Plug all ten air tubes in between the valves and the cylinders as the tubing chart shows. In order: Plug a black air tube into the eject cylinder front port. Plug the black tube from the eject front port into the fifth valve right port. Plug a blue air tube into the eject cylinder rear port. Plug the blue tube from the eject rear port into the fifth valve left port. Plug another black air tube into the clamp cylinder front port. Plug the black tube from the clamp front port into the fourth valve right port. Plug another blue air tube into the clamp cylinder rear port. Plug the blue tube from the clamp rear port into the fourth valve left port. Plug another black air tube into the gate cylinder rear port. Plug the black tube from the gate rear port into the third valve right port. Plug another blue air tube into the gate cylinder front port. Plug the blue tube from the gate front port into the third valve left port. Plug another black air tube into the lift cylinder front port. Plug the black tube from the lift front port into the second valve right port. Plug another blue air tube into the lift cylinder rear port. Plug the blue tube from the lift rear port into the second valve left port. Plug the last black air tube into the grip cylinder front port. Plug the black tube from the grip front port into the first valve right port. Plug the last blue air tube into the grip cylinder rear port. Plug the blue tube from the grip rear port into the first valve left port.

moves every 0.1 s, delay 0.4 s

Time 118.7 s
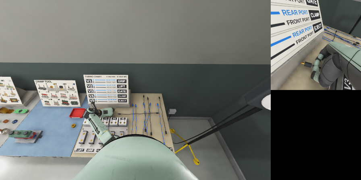C549 R435718367493593537599500516000t523546629i526562631m508554576r487551568e469655276 E500549

R502472491500495498500
R504471493499492497500t501515492i502486490
R506473495499488495500t502517491i504484489
R507475496499486493500t502519489i504482487
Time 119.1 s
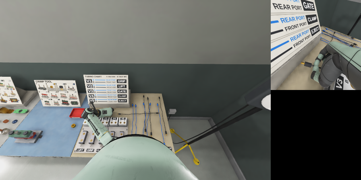C549 R435712364493593537599501517000t523546629i526562631m508554576r487552568e470656273 E500549

R507476496499485491500t502521487i504480485
R507477496499485490500t503523485i505478483
R507478496498485490500
R507479496498486490500
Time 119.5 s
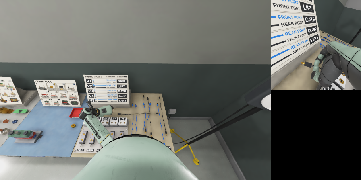C549 R437699361493593535595495532000t523546629i525562631m508554576r487552568e474659268 E500549

R509482495498487489500
R511485493498488488500
R514488491497488487500
R515491490496489487500
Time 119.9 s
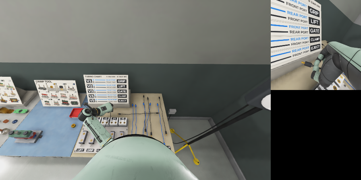C549 R440689359499595531583483553000t523546629i525561631m508554576r487552568e478661264 E500549

R515493489496490487500
R515493489496490486500
R516494489495490486500
R516494490495491486500
